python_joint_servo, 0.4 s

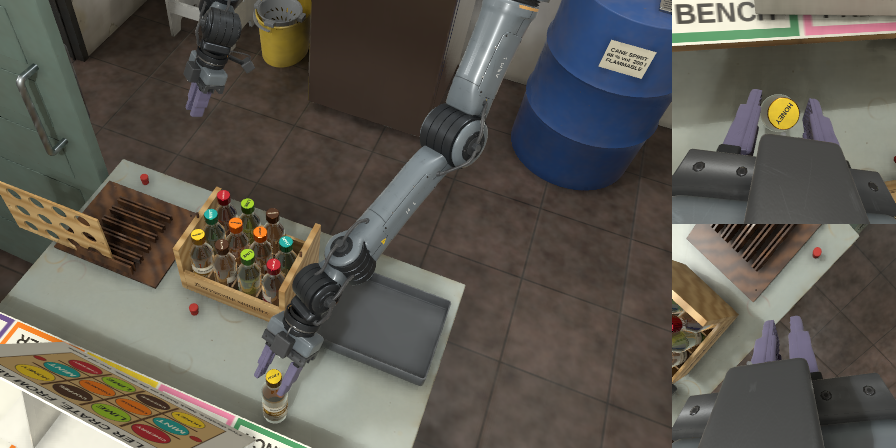R joints -11 27 -13 115 -36 -73 73, 407 -252 1125, 39 -8 -92, -21 -98 0, 15. L joints 27 11 -11 43 -5 -34 23, 668 334 1023, 58 10 -81, 17 -99 0, 46. Torso joints 788. Base. Camera 953 707 2134, -45 -40 -80, -73 68 6
right.servo_j([-0.188, 0.479, -0.233, 2.002, -0.630, -1.273, 1.267])
right.gripper.move(0.015)
left.servo_j([0.478, 0.199, -0.197, 0.750, -0.085, -0.588, 0.408])
left.gripper.move(0.046)
torso.move(0.788)
base.move(0.000, 0.000, 0.000)

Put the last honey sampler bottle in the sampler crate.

right.servo_j([-0.188, 0.479, -0.232, 2.002, -0.630, -1.273, 1.266])
left.servo_j([0.474, 0.199, -0.197, 0.756, -0.085, -0.590, 0.409])
left.gripper.move(0.018)
